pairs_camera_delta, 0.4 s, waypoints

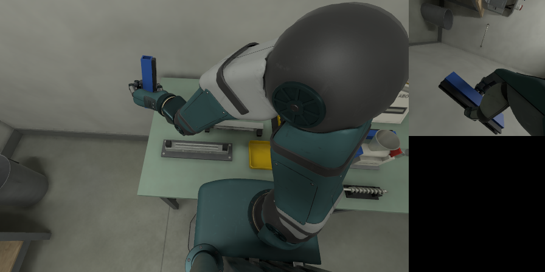R -177 -159 641, -13 -64 76, -99 0 -17, 34, tips 15 20 124, 21 69 125, 4 69 125. Base. Camera 800, 0 -44 -90

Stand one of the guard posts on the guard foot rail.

position x=+0 y=+1 z=-2 rotation rx=+0.1 ry=-0.1 rz=-0.1 grip=-15 thumb thumb_x=+1 thumb_y=+22 thumb_z=-5 index index_x=-1 index_y=-14 index_z=-4 middle middle_x=+0 middle_y=-8 middle_z=-3 | base forward=-72 left=+2 turn_left=-3.3
